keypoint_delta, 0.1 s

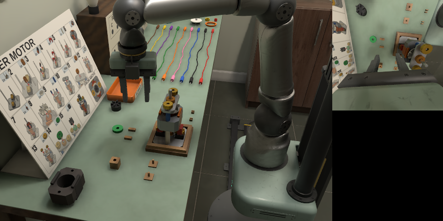R -80 454 700, 0 100 0, 100 0 -1, 46. Camera 597, 0 58 81, 100 0 0

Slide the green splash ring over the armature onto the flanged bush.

R471533516502499480496500520
